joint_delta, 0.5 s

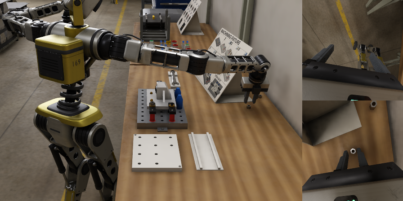R joints 68 69 -67 32 103 -79 -73, 439 -648 43, 29 18 -94, 54 -84 0, 27. L joints 89 80 -70 126 101 -105 47, 322 321 182, 0 0 -100, 0 -100 0, 110. Torso joints 431. Base. Camera -1046 -1031 690, 78 48 -41, 53 -85 2

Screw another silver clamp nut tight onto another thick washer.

R487493503489506510491500 L500499500500500500500500 B500500500
